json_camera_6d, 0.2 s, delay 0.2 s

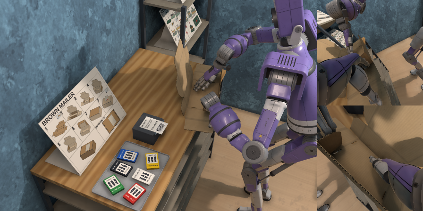R 306 -97 1894, 33 70 63, -95 23 23, 30, tips 55 104 74, 27 144 97, 4 153 102, -18 145 97. L 262 58 1712, 0 74 68, -20 66 -72, 96, tips 15 12 123, 21 -106 124, 4 -106 126, -13 -107 122. Base. Camera 2067, 0 -73 -68
{"right": {"position": [0.306, -0.097, 1.894], "rotation": [-0.015, 0.673, -0.739, -0.945, 0.231, 0.230], "gripper": 0.030, "thumb": [0.055, 0.104, 0.074], "index": [0.027, 0.144, 0.097], "middle": [0.004, 0.153, 0.102], "ring": [-0.018, 0.145, 0.097]}, "left": {"position": [0.262, 0.058, 1.712], "rotation": [0.980, 0.138, -0.145, -0.200, 0.664, -0.721], "gripper": 0.096, "thumb": [0.015, 0.012, 0.123], "index": [0.021, -0.106, 0.124], "middle": [0.004, -0.106, 0.126], "ring": [-0.013, -0.107, 0.122]}, "base": [0.000, 0.000, 0.000]}

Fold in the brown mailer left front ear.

{"right": {"position": [0.315, -0.088, 1.903], "rotation": [-0.013, 0.668, -0.744, -0.908, 0.304, 0.289], "gripper": 0.015, "thumb": [0.055, 0.104, 0.074], "index": [0.026, 0.144, 0.097], "middle": [0.006, 0.128, 0.123], "ring": [-0.018, 0.146, 0.097]}, "left": {"position": [0.256, 0.044, 1.727], "rotation": [0.980, 0.139, -0.144, -0.200, 0.665, -0.720], "gripper": 0.096, "thumb": [0.015, 0.012, 0.123], "index": [0.021, -0.106, 0.124], "middle": [0.004, -0.107, 0.125], "ring": [-0.013, -0.106, 0.122]}, "base": [0.000, 0.000, 0.000]}
